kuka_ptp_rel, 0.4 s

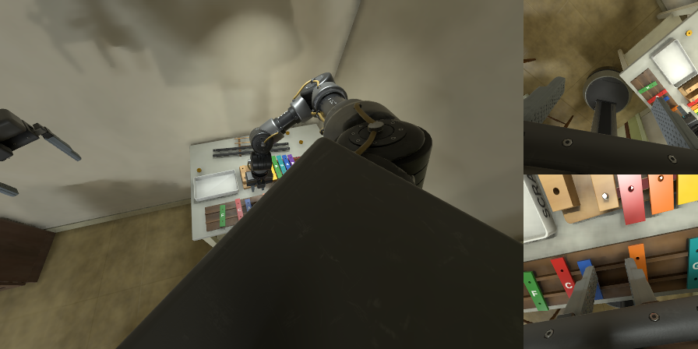R joints 62 53 -106 111 -53 -28 -6, 365 -331 95, 4 6 -100, -57 -82 -7, 36. L joints 117 6 -109 71 -84 31 152, 590 102 503, 0 0 -100, 0 -100 0, 110. Torso joints 916. Base. Head -49 57. Camera 96 -53 818, 36 -41 -84, -75 -66 0

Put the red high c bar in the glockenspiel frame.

R: PTP_REL {A1 0.74, A2 -14.84, A3 0.72, A4 -2.46, A5 -9.95, A6 -1.89, A7 15.44}
L: PTP_REL {A1 0.00, A2 0.02, A3 0.05, A4 0.12, A5 0.01, A6 -0.05, A7 0.11}
